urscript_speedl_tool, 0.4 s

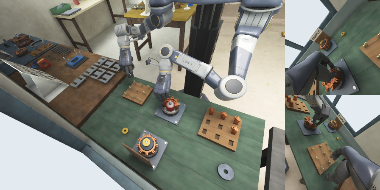R -157 513 614, 0 100 0, -4 0 -100, 52, tips 15 14 124, 24 81 126, 6 80 125, -10 40 66, -21 39 59. L 14 554 411, 13 98 -12, 49 4 87, 0, tips 16 -36 125, 17 -55 126, 6 -45 63, -10 -42 56, -22 -42 51. Base. Camera 1441, -13 77 63, 99 17 0

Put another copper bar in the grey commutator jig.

speedl(in_tool([0.000, 0.000, 0.000, 0.00, 0.00, 0.00]), a=5) # right
rq_move(118) # right
set_thumb([0.000, 0.000, 0.000]) # right
set_index([0.000, 0.000, 0.000]) # right
set_middle([0.000, 0.000, 0.000]) # right
set_ring([0.000, 0.000, 0.000]) # right
set_little([0.000, 0.000, 0.000]) # right
speedl(in_tool([0.003, 0.000, 0.018, 0.00, 0.00, 0.00]), a=5) # left
rq_move(255) # left
set_thumb([0.000, 0.000, 0.000]) # left
set_index([0.000, 0.000, 0.000]) # left
set_middle([0.000, 0.000, 0.000]) # left
set_ring([0.000, 0.000, 0.000]) # left
set_little([0.000, 0.000, 0.000]) # left
set_base([0.000, 0.000, 0.000])
